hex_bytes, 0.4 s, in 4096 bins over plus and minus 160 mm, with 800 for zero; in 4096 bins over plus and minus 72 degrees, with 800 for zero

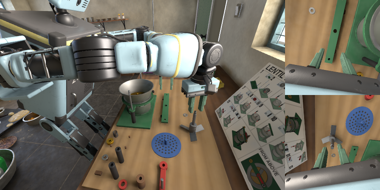R 180 320 393, 0 100 0, -99 0 -15, 30. L 107 362 655, -5 97 -26, -98 1 20, 48. Base. Camera 1265, -5 52 85, 100 9 0

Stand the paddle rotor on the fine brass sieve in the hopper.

7F97F4A14800800800BAD80080080080080080090E800800800
